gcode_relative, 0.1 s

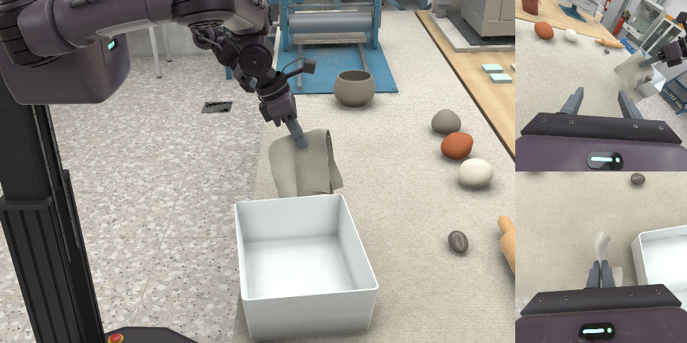R 508 -8 170, 42 0 -91, 5 -100 3, 4. L 443 279 161, 62 -69 -37, -57 -72 38, 65. Camera 516 -1153 721, -8 88 -48, 100 7 -5

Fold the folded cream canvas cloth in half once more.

T1 G91 G1 X-2.7 Y-3.6 Z0.1 A0.3 B-0.2 C0.0 S2.2
